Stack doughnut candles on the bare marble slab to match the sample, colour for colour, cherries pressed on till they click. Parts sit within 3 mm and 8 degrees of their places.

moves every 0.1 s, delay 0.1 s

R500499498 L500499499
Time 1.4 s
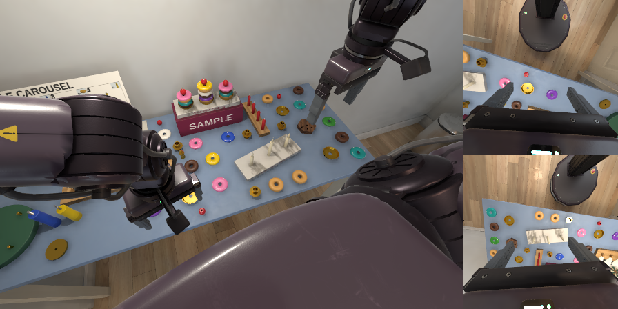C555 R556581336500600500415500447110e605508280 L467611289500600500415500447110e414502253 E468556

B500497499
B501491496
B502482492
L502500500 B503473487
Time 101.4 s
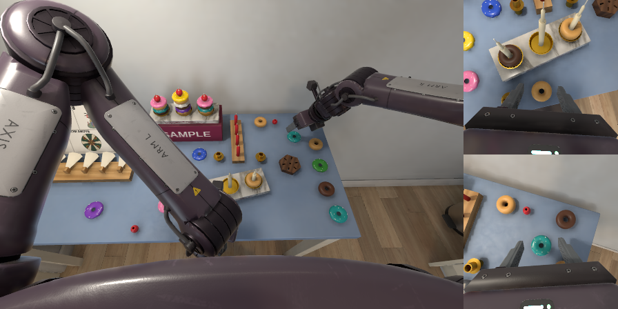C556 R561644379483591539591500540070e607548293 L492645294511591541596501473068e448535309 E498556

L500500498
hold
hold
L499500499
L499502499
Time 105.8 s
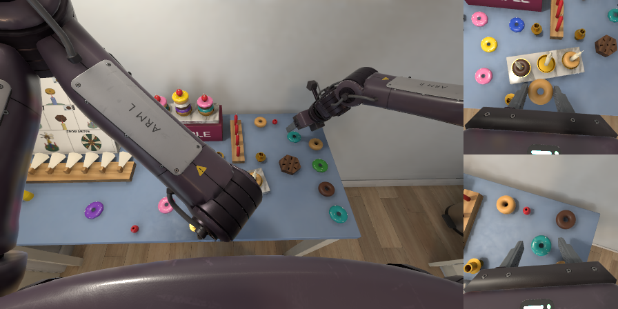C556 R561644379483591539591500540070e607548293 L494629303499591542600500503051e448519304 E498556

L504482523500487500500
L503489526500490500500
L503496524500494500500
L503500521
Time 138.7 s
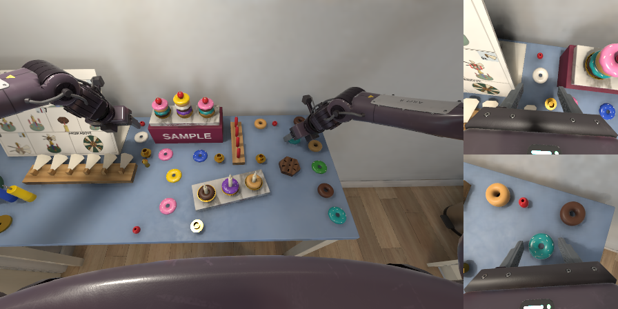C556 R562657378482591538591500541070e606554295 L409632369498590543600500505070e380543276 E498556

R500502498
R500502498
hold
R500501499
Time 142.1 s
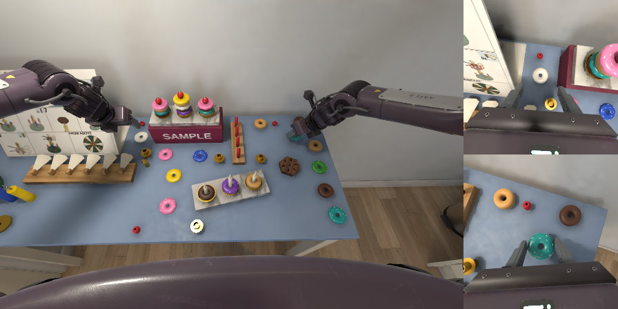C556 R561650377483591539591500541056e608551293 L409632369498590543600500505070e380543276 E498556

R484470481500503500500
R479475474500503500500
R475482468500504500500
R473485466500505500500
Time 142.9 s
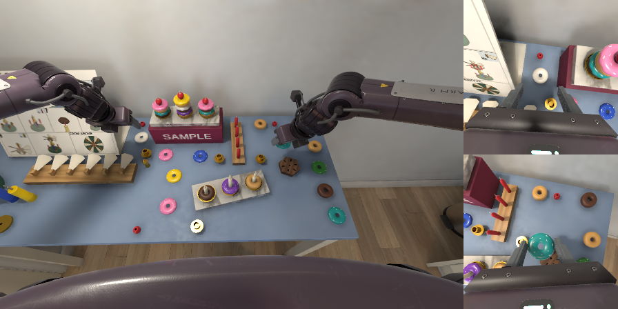C556 R540633353487591540595500531056e611544290 L409633369498590543600499505070e380543276 E498556

R473493467500504500500
R473495468500503500500
R474499469499503500500e477496519
R476502472e477496518
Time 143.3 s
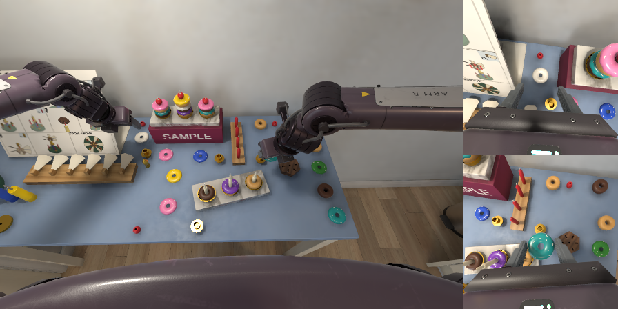C556 R528631339489591541597500525056e606543295 L409633369498590543600500505070e380543276 E498556

R479503477
R484503481
R488503485
R493502489
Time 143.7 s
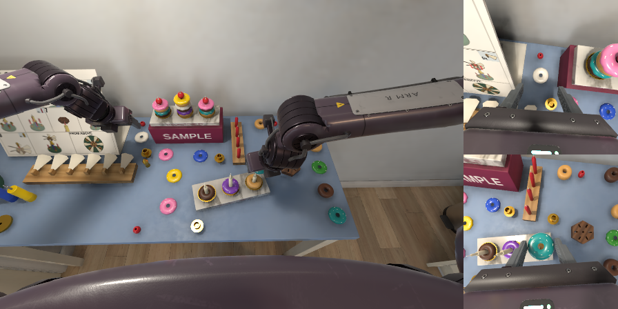C556 R520632330490591541597500524056e597542302 L409632369498590543600499505070e380543276 E498556

R496502493
hold
hold
R501499499
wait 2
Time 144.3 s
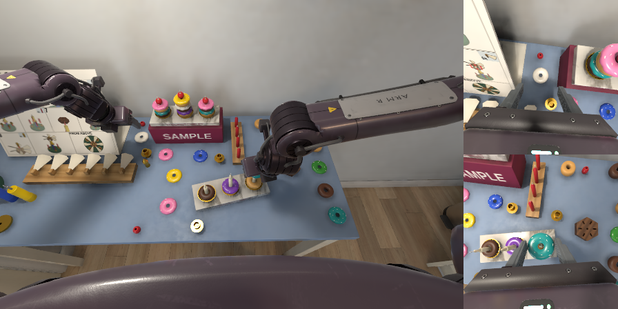C556 R518633328490591541597500524056e594543304 L409632369498590543600499505070e380543276 E498556

R500501498
R500503498
R501506498
R501509498
R501512498
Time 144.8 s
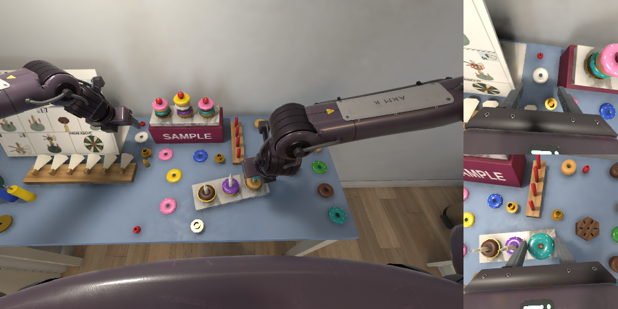C556 R518634327490591541597500524056e594544304 L409632369498590543600499505070e380543276 E498556

R501513499
R501511499
R501508499
hold
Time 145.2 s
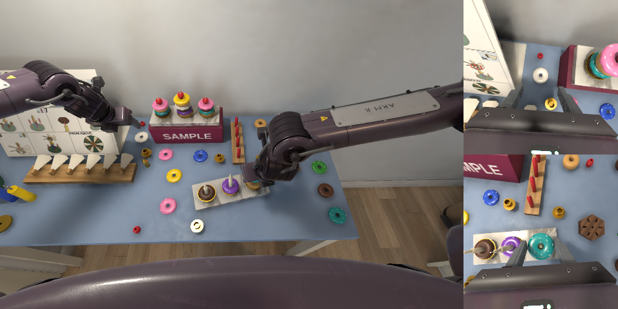C556 R518640327490591541597500524056e593547305 L409632369498590543600499505070e380543276 E498556

hold
hold
R501500498
R501501499
R501502499
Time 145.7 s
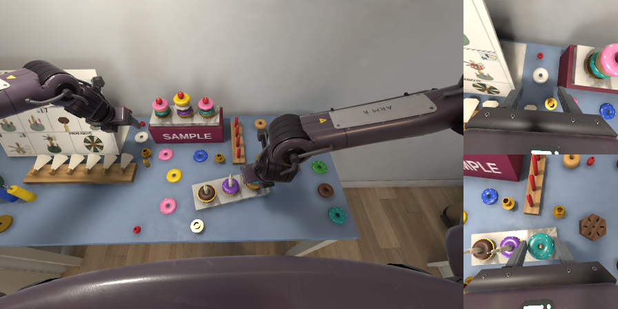C556 R518641327490591541597500524056e593548305 L409632369498590543600499505070e380543276 E498556

R501503499
R501504498
R501504498
R501504499
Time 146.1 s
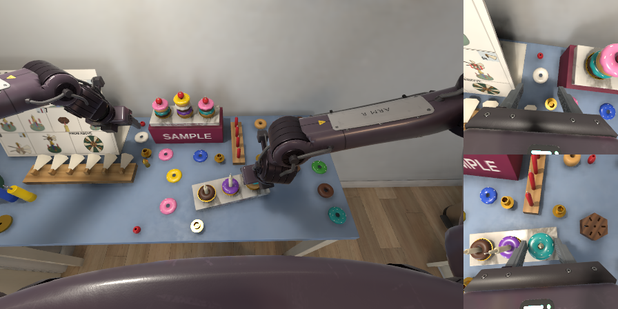C556 R518642327490591541597500524056e593549305 L409632369498590543600499505070e380543276 E498556

R501504499
R501505499
R500505499
R501505499
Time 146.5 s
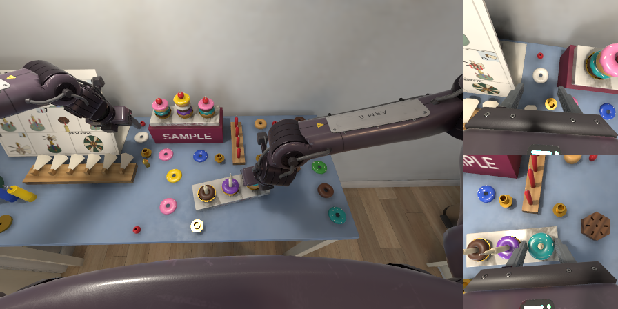C556 R518645327490591541597500524056e593550305 L409632369498590543600499505070e380543276 E498556

R501505499
R501504499
R500504499
R500504499
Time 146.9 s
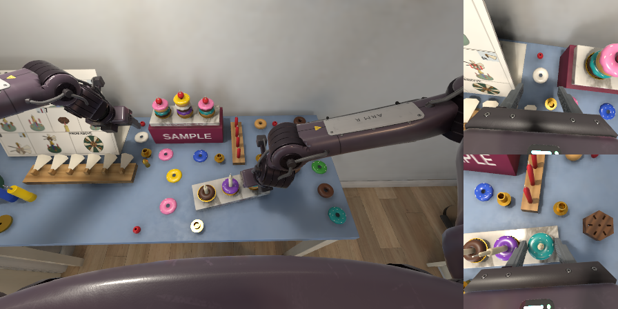C556 R518647327490591541597500524056e593551305 L409632369498590543600499505070e380543276 E498556

R501504499
hold
R500501499
R500501499
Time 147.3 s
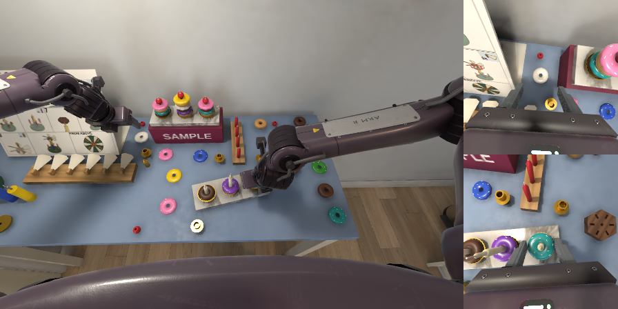C556 R518649327490591541597500524056e593552305 L409632369498590543600499505070e380543276 E498556

R500502499
R500502498
R500501498
hold
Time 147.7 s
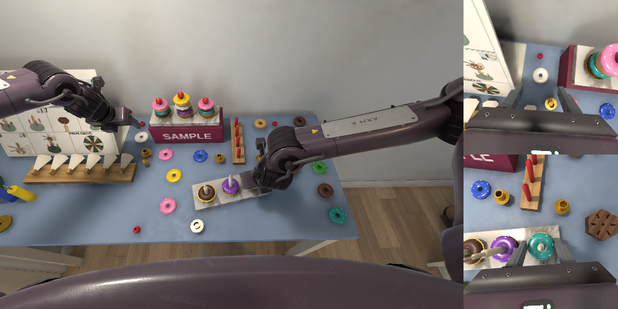C556 R518650327490591541597500524056e592553305 L409632369498590543600499505070e380543276 E498556

hold
R500500498500500500508
hold
hold
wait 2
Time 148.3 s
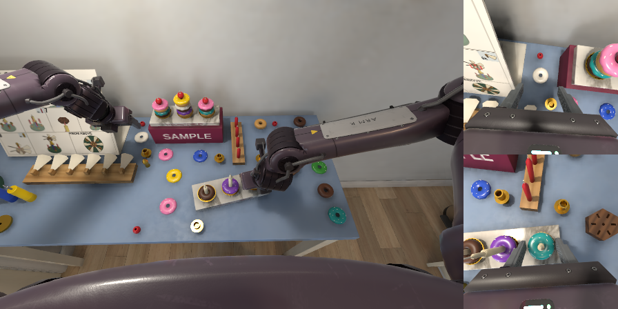C556 R518650327490591541597500524064e592553305 L409632369498590543600499505070e380543276 E498556

R501497499
R502493498e500494500
R502488496e501492500
R503483495e503490499
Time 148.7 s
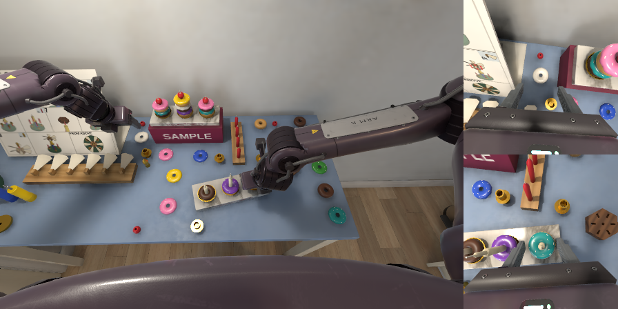C556 R518648327490591541597500524064e592552305 L409632369498590543600499505070e380543276 E498556

R505477493
R510474491
R520475490
R531480489
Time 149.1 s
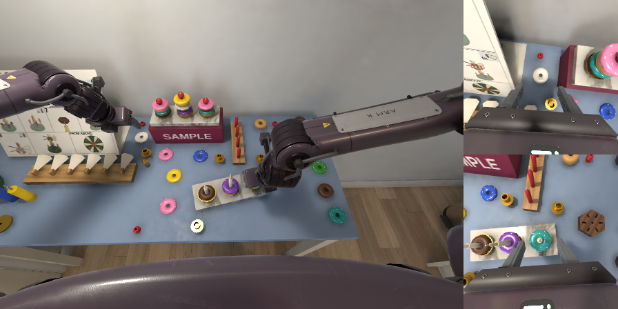C556 R520640324490591541597500524064e595547303 L409633369498590543600499505070e380543276 E498556

R539493490
R544504491
R546509492
R546510493500500500506
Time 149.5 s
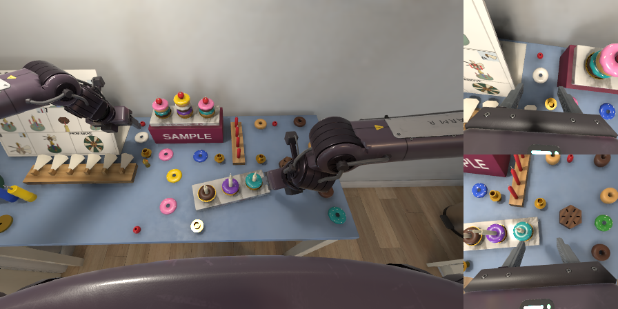C556 R535636320490591541597500524064e613546288 L409633369498590543600499505070e380543276 E498556

R543510491
R541511489500499500500
R541511486
R542511483
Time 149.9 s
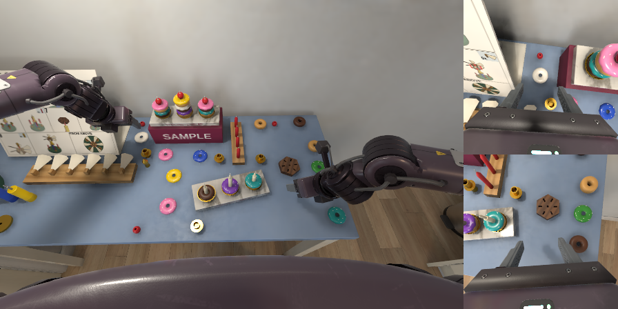C556 R554640317490591541597500525070e627551261 L409632369498590543600499505070e380543276 E498556

R539511480501500500500
R536511479
R531509482
R526507485
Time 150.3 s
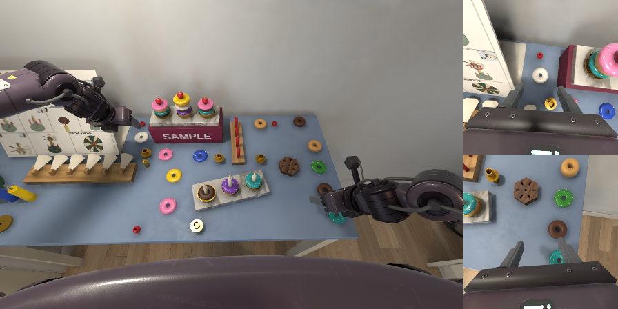C556 R571645309489591541597500525070e630553231 L409632370498590543600500505070e380543277 E498556

R521507488e495500472
R518506490
R512504493
R507502495
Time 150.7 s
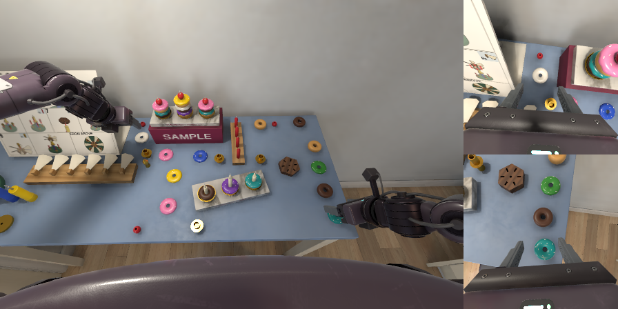C556 R581649304489590541597500525070e627553217 L409633370498590543600499505070e380543277 E498556

hold
R501500499
hold
hold
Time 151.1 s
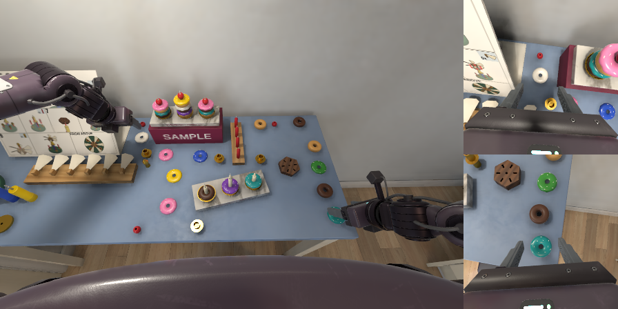C556 R583650302489591541597500525070e626553215 L409633370498590543600500505070e380543277 E498556

hold
R500501498
R500502498
R500504498
R500505498
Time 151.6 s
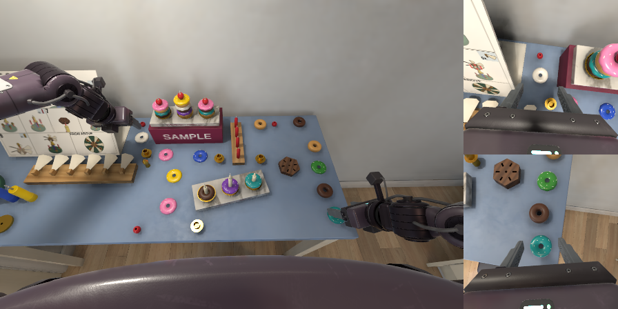C556 R583651302489591541597500525070e626553216 L409633370498590543600500505070e380543277 E498556

R500505497
R500504497
R500504497e503496507
R500505498e504495510
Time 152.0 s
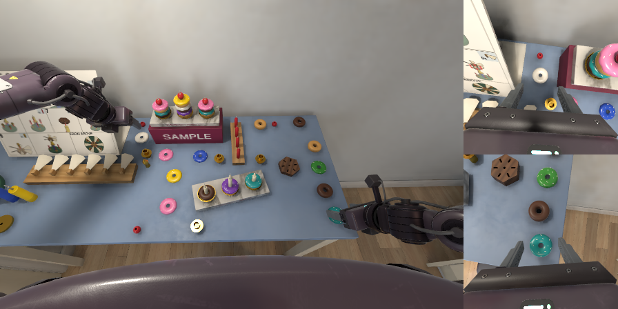C556 R583653301490591541597500525070e626553216 L409633370498590543600500505070e380543277 E498556

R499505499
R500504500
R500505498
R500505498e502498509
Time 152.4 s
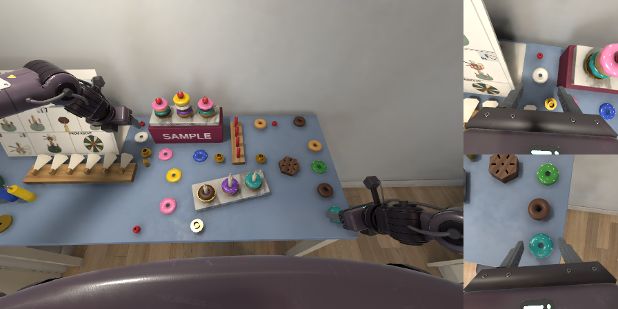C556 R583655301489591541597500525070e627551219 L409632370498590543600500505070e380543277 E498556

R500504499e503496511
R500504499e502497510
R500504499
R499504499
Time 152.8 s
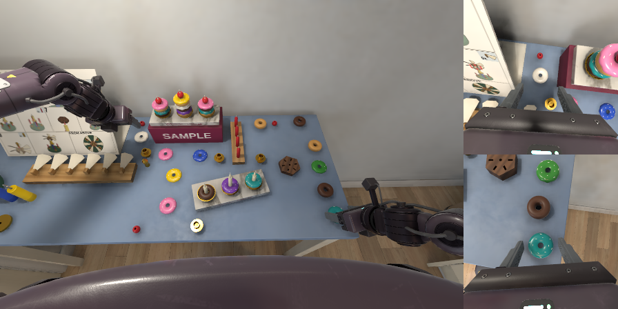C556 R583656301489591541597500525070e628549222 L409632370498590543600500505070e380542277 E498556

R499503499
R500504499
R501503499e502498508
R501502499e502497508
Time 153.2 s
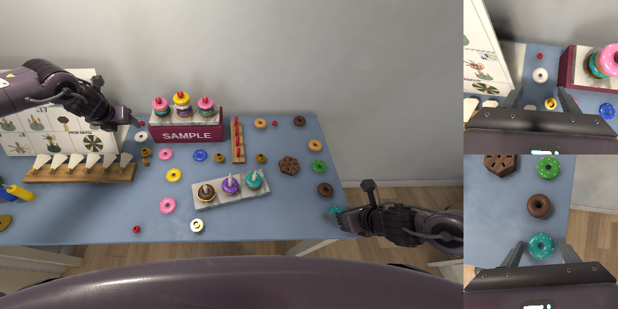C556 R583658301489591541597500525070e629549224 L409632370498590543600500505070e380543277 E498556

Re501498507
R500501499
R500499499
L500498499
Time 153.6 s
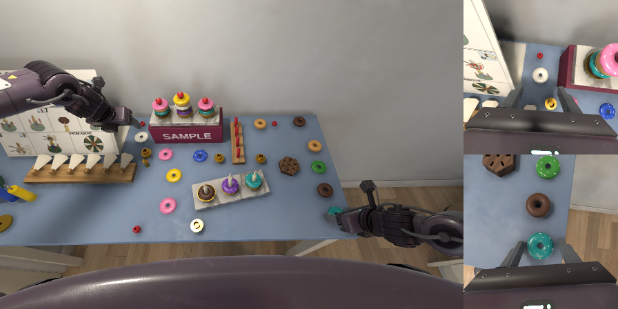C556 R583659301489591541597500525070e629548226 L409632370498590543600500505070e380543277 E498556

hold
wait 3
R499500499500500500497
hold
hold
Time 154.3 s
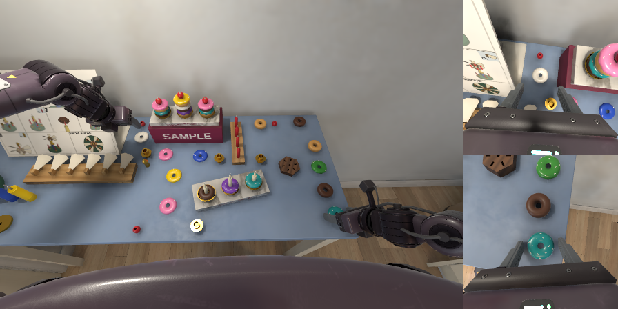C556 R583659301489591541597500525070e629548226 L409632370498590543600500505070e380543277 E498556

hold
hold
R501499499500500500497
hold
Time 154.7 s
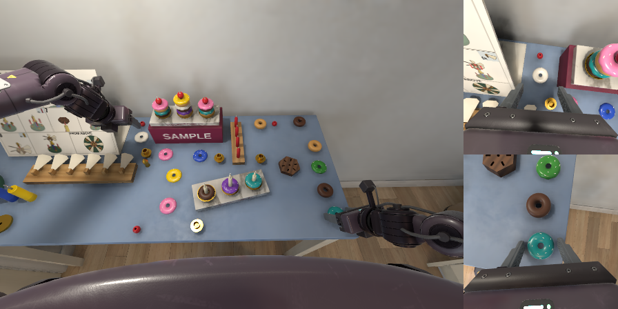C556 R583659301489591541597500525064e629548226 L409632370498590543600500505070e380543277 E498556

R500500499500500500497
hold
R499499499500500500497
hold
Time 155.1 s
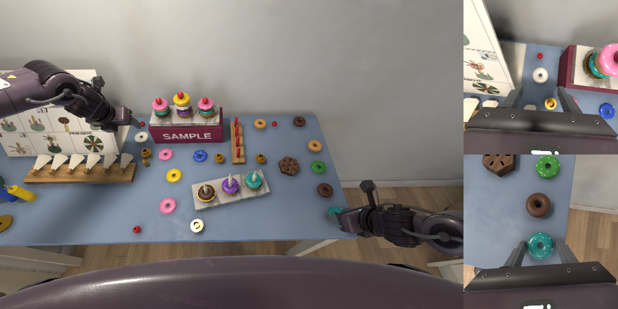C556 R583659301489591541597500525058e629548226 L409632370498590543600500505070e380543277 E498556

R500500499500500500497
hold
R500500499500500500497
hold
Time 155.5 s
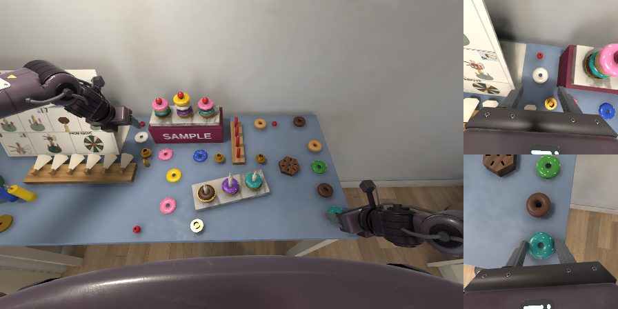C556 R583659301489591541597500525056e629548226 L409632370498590543600500505070e380543277 E498556

R500500500501500500497
hold
R500500499500500500500
hold
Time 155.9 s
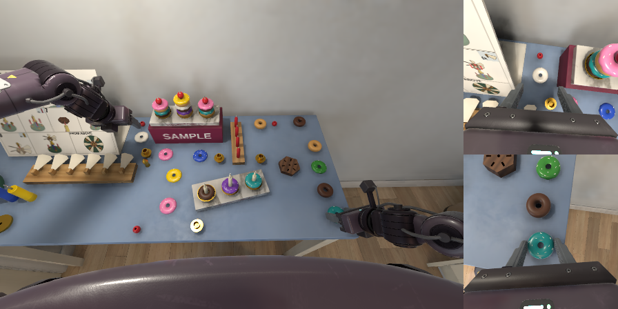C556 R583659301489590541597500525055e629548226 L409632370498590543600500505070e380543277 E498556

hold
R500498499
R500495499
R498489500
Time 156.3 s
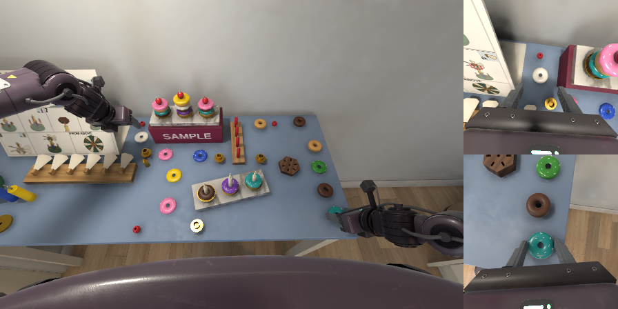C556 R583659301489591541597500525055e629548226 L409632370498590543600500505070e380543277 E498556

R496484501
R490481503
R483481506
R474484509
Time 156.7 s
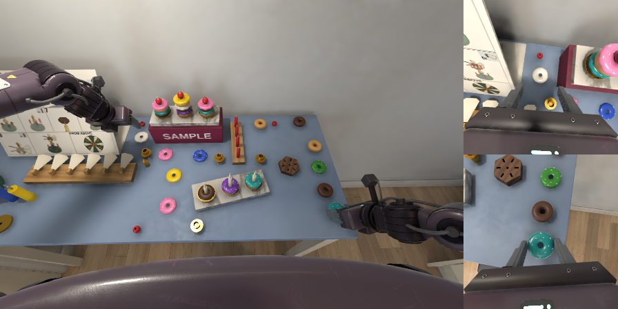C556 R580652302489591541597500525055e628547223 L409632370498590543600500505070e380543277 E498556

R466487511
R462490513
R460492514
R459492513e496510564
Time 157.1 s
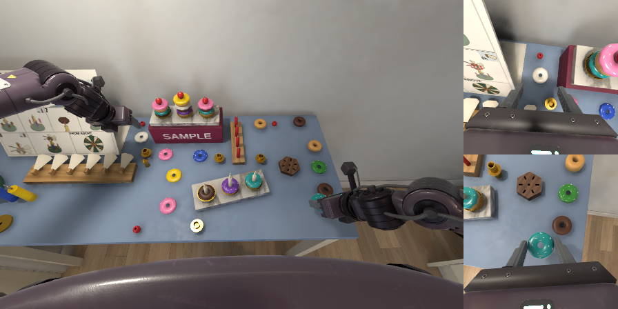C556 R565647308489591541597500525055e630551236 L409632370498590543600500505070e380543277 E498556

R458492511 L500499499
R458491509
R457491505
R457489502
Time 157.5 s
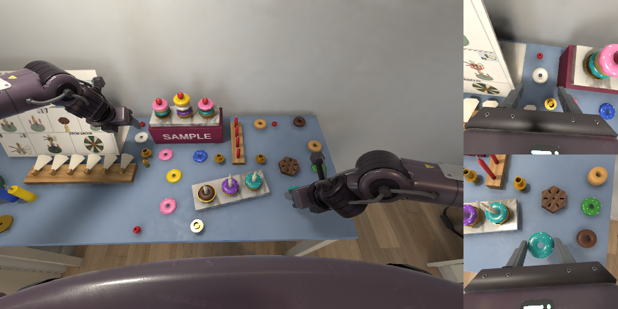C556 R547643313489591541597500525055e626555264 L409633369498590543600500505070e380543277 E498556

R456489498
R458488494e450498560
R459487491e443489555
R459487491e437476550
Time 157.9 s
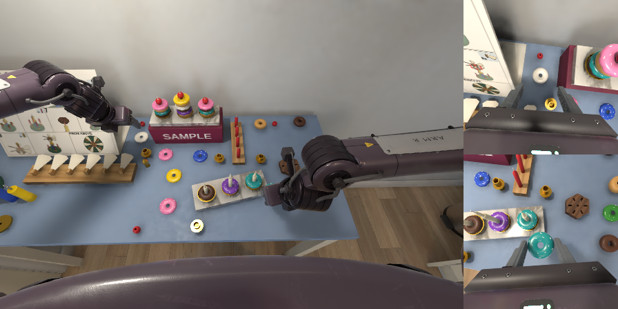C556 R528638312489590541597500525055e609555292 L409632369498590543600500505070e380542276 E498556

R458487492e431466541
R458487492e427459530
R458487492e430457517
R458489493e435459506
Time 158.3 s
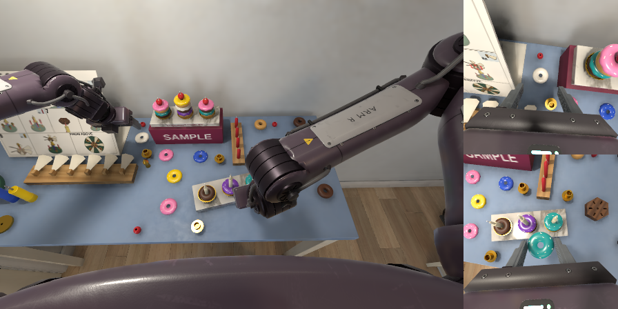C556 R510634309490590541597500525055e579542310 L409633369498590543600499505070e380543276 E498556

R458492496e444471499
R461495502e459489498
R464499508
R469502512
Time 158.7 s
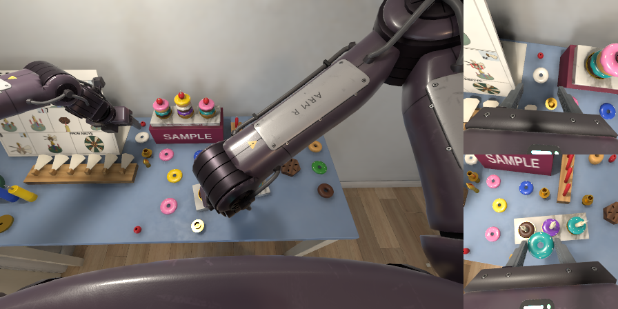C556 R492630309490591541597500525055e555529312 L409633369498590543600499505070e381543277 E498556

R475504514500500500500
R482504512
R487504509
R492502507
